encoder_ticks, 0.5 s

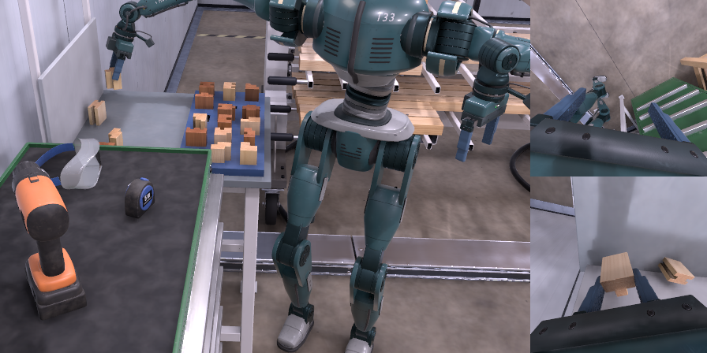R joints 80 119 -110 61 -62 50 154, 81 -812 98, 25 -22 -94, 66 76 0, 47. L joints 111 88 -98 133 -81 99 -64, 301 340 233, 0 0 -100, 94 -34 0, 110. Torso joints 459. Base. Camera 1537 371 825, -79 -34 -52, -42 91 4
2963,3406,799,2747,1339,2616,3798,47,3311,3050,930,3562,1130,3171,1315,110,459,0,0,2048

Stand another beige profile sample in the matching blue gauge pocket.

2995,3447,837,2831,1319,2678,3612,43,3312,3050,930,3562,1130,3171,1314,110,459,0,0,2048
